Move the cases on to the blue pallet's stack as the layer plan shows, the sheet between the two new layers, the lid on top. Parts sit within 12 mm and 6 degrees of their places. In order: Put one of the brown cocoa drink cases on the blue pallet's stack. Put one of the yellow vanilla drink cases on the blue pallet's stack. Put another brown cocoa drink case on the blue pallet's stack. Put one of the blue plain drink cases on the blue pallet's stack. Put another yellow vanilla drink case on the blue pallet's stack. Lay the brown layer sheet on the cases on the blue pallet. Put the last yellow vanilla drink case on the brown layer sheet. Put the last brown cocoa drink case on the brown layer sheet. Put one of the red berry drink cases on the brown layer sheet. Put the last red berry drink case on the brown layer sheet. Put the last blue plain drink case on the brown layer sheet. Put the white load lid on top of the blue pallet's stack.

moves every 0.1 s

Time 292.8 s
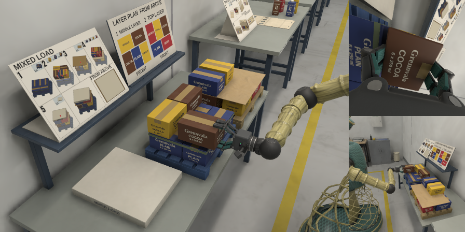C535 R543711516413502549498400502092e664710585

hold
R501496500503500505500
R500496500
R499500500503500505500
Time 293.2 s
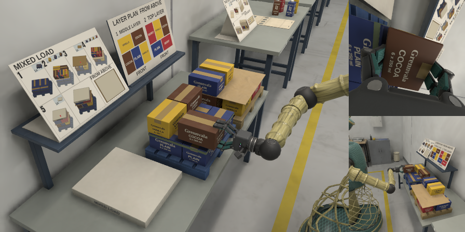C535 R543712516412501548499400501092e664709585

R499505501503500505500
R499508501503500505500
R500506501
R501503499502500504500
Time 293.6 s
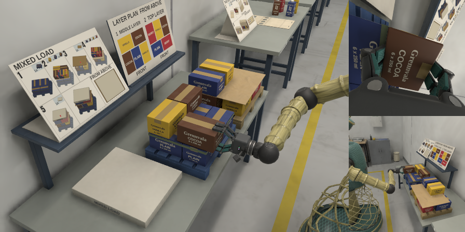C535 R542716516412499548501400500092e664710585

R501501499
hold
R500501500501500500520
hold
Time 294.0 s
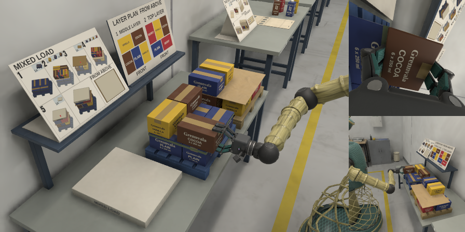C535 R542716516412500548500400500095e664710585

hold
hold
hold
hold
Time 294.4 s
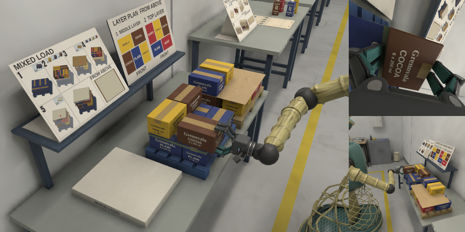C535 R542717516412498548501400499112e664710585

hold
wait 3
R501500501
hold
R500500500
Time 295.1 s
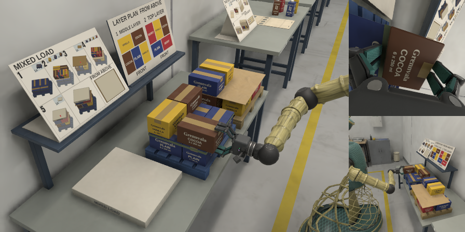C535 R543717516412498548501400499112e664710585

hold
R501499499
R507499497e504505499
R514499493
